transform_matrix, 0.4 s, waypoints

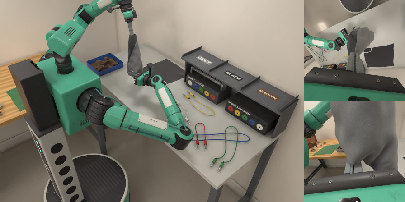R 446 13 1002, -19 98 -8, 98 19 -2, 2. L 483 34 1247, -1 -25 -97, 54 81 -22, 2. Base. Camera -333 -1076 1891, 51 58 -64, 75 -66 0
right matrix: 0.002 0.982 -0.191 0.446 0.086 0.190 0.978 0.013 0.996 -0.019 -0.084 1.002; gripper: 0.002
left matrix: -0.842 0.539 -0.013 0.483 0.524 0.813 -0.254 0.034 -0.127 -0.221 -0.967 1.247; gripper: 0.002
base: 0.000 0.000 0.000

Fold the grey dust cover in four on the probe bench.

right matrix: -0.006 0.988 -0.157 0.453 0.211 0.154 0.965 -0.001 0.978 -0.027 -0.209 1.014; gripper: 0.000
left matrix: -0.938 0.347 -0.009 0.487 0.337 0.906 -0.256 0.053 -0.081 -0.243 -0.967 1.238; gripper: 0.000
